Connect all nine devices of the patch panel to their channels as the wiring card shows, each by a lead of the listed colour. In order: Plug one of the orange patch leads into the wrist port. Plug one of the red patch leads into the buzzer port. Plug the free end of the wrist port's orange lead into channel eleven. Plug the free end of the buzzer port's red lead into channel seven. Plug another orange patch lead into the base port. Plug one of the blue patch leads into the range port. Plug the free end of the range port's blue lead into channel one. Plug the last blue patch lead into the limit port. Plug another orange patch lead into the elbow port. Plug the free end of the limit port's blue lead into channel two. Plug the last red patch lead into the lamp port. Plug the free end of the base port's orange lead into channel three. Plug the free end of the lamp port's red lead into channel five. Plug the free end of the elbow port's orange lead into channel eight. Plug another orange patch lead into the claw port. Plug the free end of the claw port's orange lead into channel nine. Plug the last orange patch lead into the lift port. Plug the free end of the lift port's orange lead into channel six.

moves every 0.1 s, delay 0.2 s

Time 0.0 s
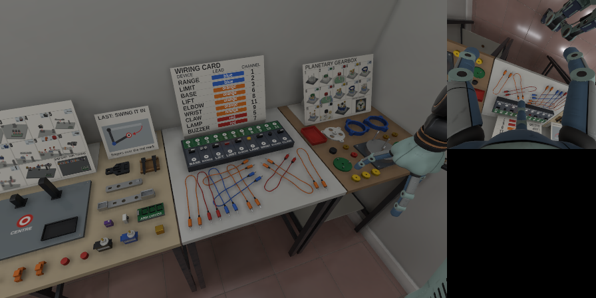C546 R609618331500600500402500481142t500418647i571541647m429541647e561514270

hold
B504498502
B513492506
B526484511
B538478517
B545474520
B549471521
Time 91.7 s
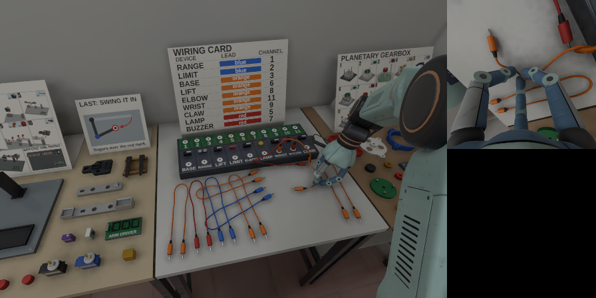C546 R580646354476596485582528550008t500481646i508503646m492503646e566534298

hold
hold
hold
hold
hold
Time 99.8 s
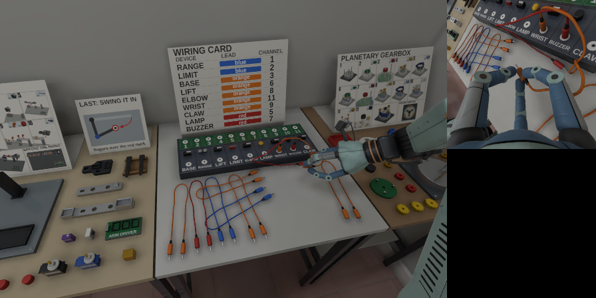C546 R568628357430566528571564528013t500481646i511503643m488504645e572528288

R502481520518486486500
R501482521518485486500
R501484521518485486500
R502486521517485486500
R502488522517484486500
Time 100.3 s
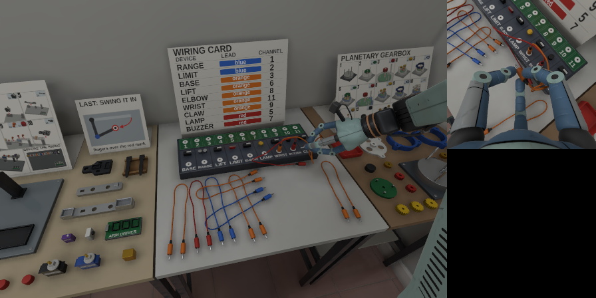C546 R569617369440573533570528565013t500481646i511503643m488504645e567525285

R502490523517484486500
R502492523516484486500
R501494524515483485500
R501497524515483485500
R502499525515484485500
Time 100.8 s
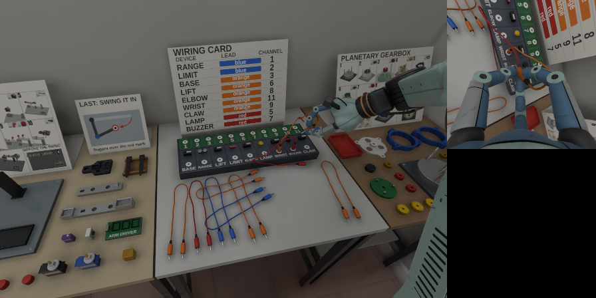C546 R571611381449576540548487587013t500481646i511503643m488504645e565525287

R502501524514484485500
R502504525514483485500
R502507527514482484500
R502511526513482484500
R502514527512482484500
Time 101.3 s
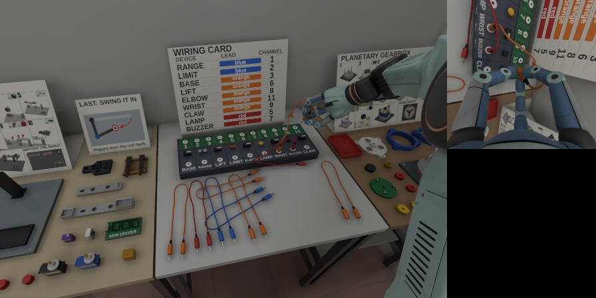C546 R572611395458579545509454588013t500481646i511503643m488504645e565530293

R502517527512482484500
R502521526511482485500
R502524522509486487500
R502526516506490490500
R501524509504494495500
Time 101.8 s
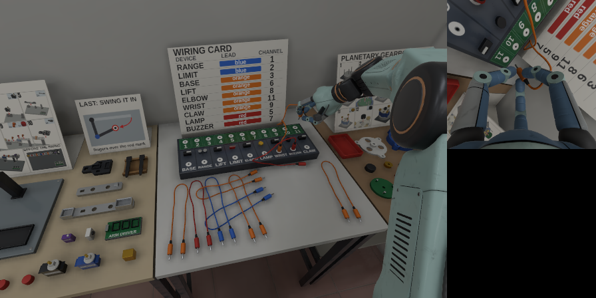C546 R574620410465580549463440571013t500481646i511503643m488504645e567539302

R500518504502498498500
R500511501
R500503500
R500500499500500500500
hold
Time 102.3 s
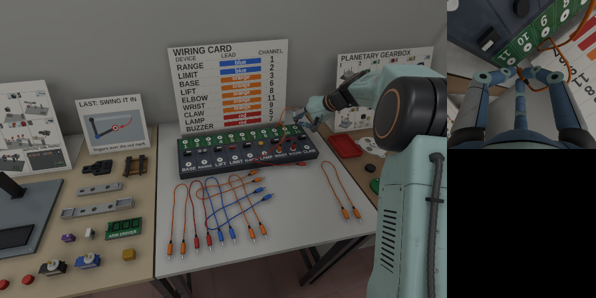C546 R574631415468580550450441563013t500481646i511503643m488504645e568545308

hold
hold
R501503501499500499500
R502506501498500499500
R502507501
R501505501
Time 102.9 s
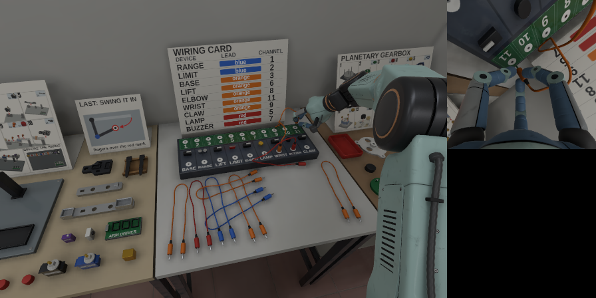C546 R574631415468581550450441563013t500481646i511503643m488504645e568546308

R500503501500500499500
R499502501
R500503500
R500504500
hold
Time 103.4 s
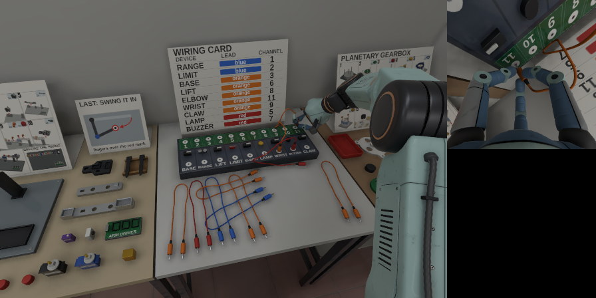C546 R575634415469582548449443564013t500481646i511503643m488504645e568547309

hold
R500501500
hold
hold
R500504500501500500500
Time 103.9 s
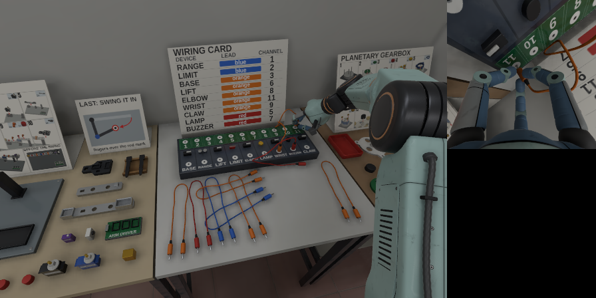C546 R575635415469582549449443564013t500481646i511504643m488505645e568548309

R500506500502500500500
R500506499
R500506500
R500505500
hold
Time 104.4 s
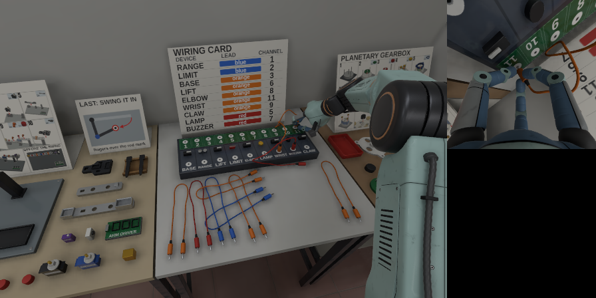C546 R575636415469581550449441563013t500481646i510504643m487505645e568547309

hold
hold
R499502501i495499498m506499498
R499500501i499500500m501500500
R499496502502500501500t500499500i501501500m499501500
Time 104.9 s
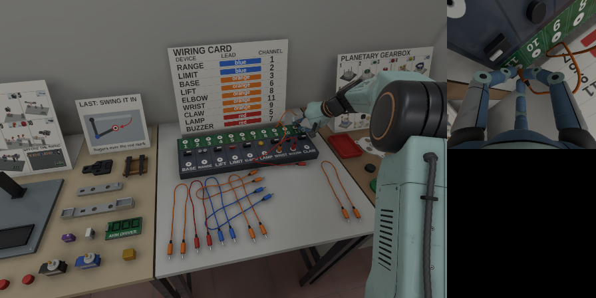C546 R575637415469581550449441563014t500481646i510505643m487506645e568547309

R498493503503500502500m499501500
R499492502504500502500t500499500
R500495501504500502500
Ri502501501m498502500
Ri504503502
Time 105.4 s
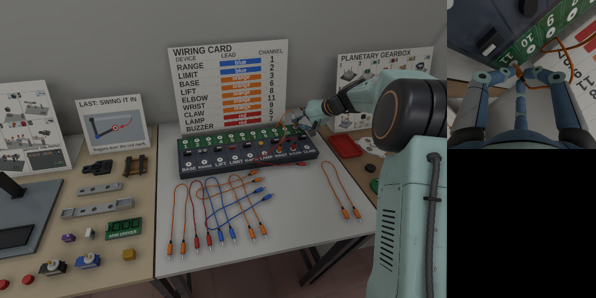C546 R574634416467578554451437560016t500480646i511506643m486507645e568546308

Rt500499500i505503503m497503501
Ri504503502
Ri503502502
Rt500503500i492496500m508496500
Ri483491490m517491490
Ri483491490m517491490
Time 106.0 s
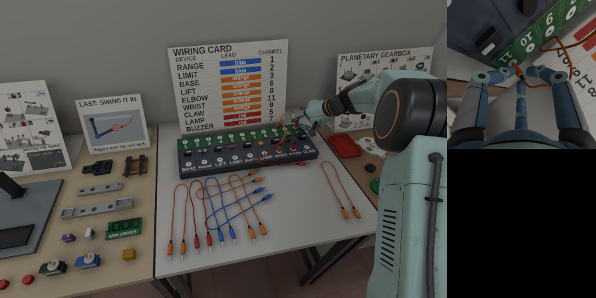C546 R574634416467577555451436559023t500480646i516509646m483509646e568546308

Ri484491489m516491489
Rt500503500i484492488m516492488
R500500500t500505499i484493488m516493488
Rt500507499
Rt500509498m516494489
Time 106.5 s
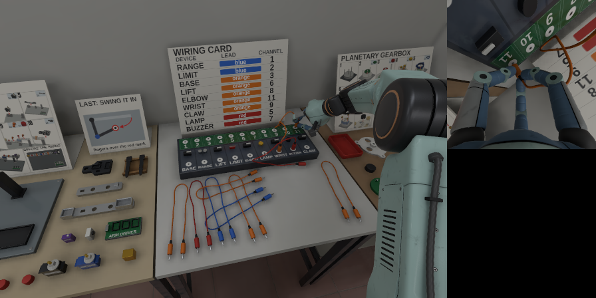C546 R574634416467577555451436560008t500480647i508503642m492503642e568546308

Rt500511497i484494489
Rt500512496
hold
hold
R498502502
R497505504
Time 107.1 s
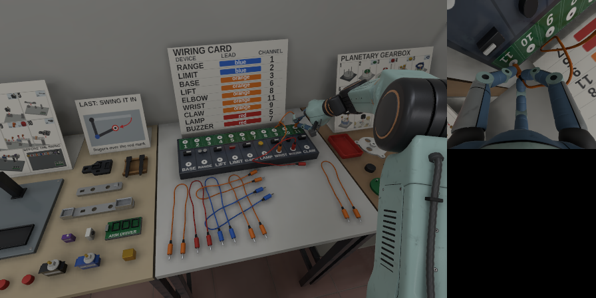C546 R574634416467577554451437560008t500482648i508503642m492504642e568546308

R497508504
R497511504t500500499
R497512503t500499498
R497513503
Rt500499499
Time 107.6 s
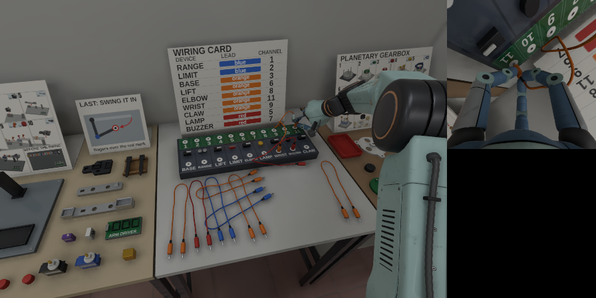C546 R574634417467577555451437560008t500484647i507506642m492506643e568547309

R498510502t500501501
R499506501t500503502
R499503501
R499503501
Rt500502500
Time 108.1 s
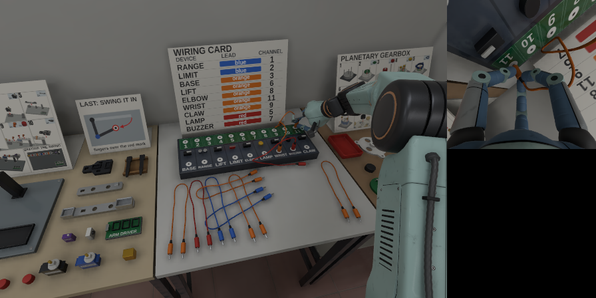C546 R574635417467577555451436559008t500481646i506505641m492505642e568547309

Rt500504499
Rt500505497
Rt500507497
Rt500508496
R499503501t500498500i506503504m495503503
R499502501t500497500i515508507m488507505
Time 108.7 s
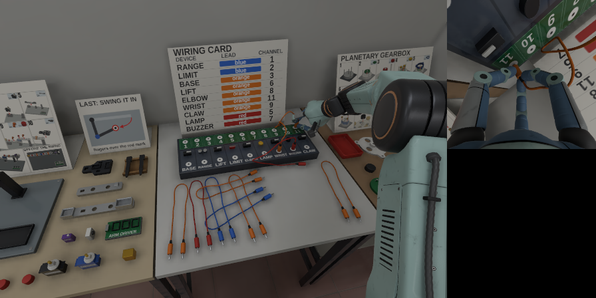C546 R574635416467577555451437560008t500481646i507504641m492505642e568547309

Ri517509507m486508505
R499501501i514507505m490506504
Ri502501501m498501501
Ri497498499m502499500
Ri495497498m503498499
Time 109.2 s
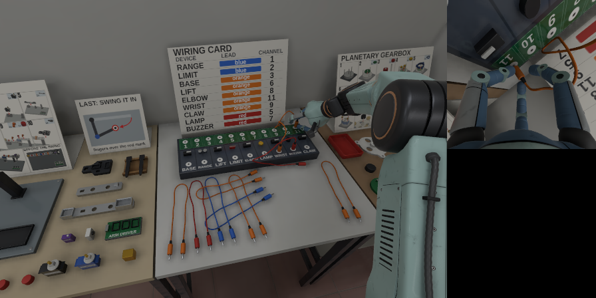C546 R574635416467577555451436560030t500479646i521512648m480512647e568547309

R501500499t500501500
R501499498
R501498498
R501497499
hold
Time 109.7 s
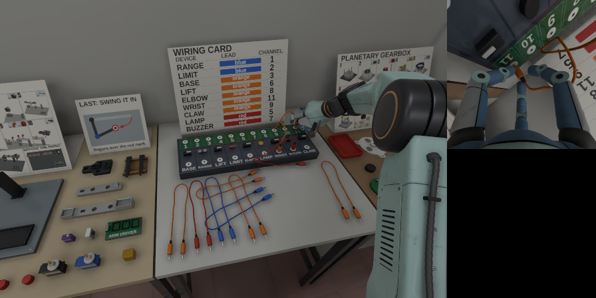C546 R574635416467577555451436559026t500479646i518510647m482511647e568546308

hold
hold
Rt500503500i487493496m512493497
Ri483490491m517490491
Rt500503500i483490490m517490490
Ri484491489m516491489
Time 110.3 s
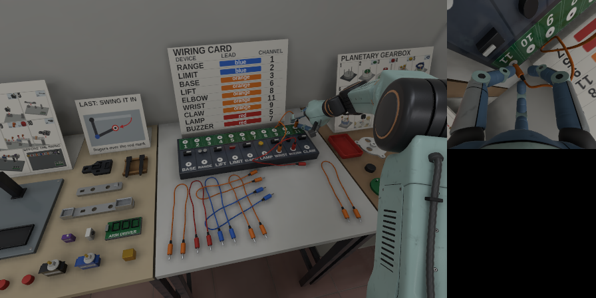C546 R574634416467577555451436559023t500480646i516509646m483510647e568546308

Rt500503500i484492489m516492489
Rt500505499i484493488m516493488
Rt500507499
Rt500508498
Rt500510497
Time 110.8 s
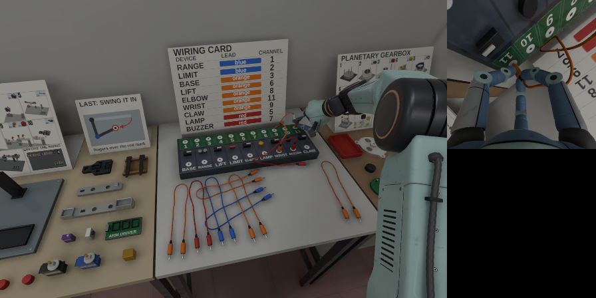C546 R574634416467577555451436560008t500481647i508503642m492503642e568546308

Rt500510496
hold
hold
R499503502
R498505504
R497507504
